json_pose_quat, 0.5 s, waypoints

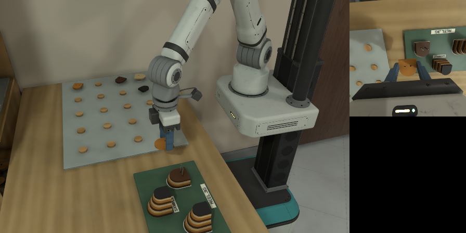R 482 321 126, 0 0 -100, -8 100 0, 47. Base. Camera 630 1005 709, -20 -79 -58, -97 25 0
{"arm": {"position": [0.482, 0.321, 0.126], "rotation": [0.001, -0.038, 0.999, 0.000], "gripper": 0.047}, "base": [0.000, 0.000, 0.000]}

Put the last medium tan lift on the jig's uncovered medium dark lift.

{"arm": {"position": [0.450, 0.380, 0.125], "rotation": [0.000, -0.025, 1.000, 0.004], "gripper": 0.036}}
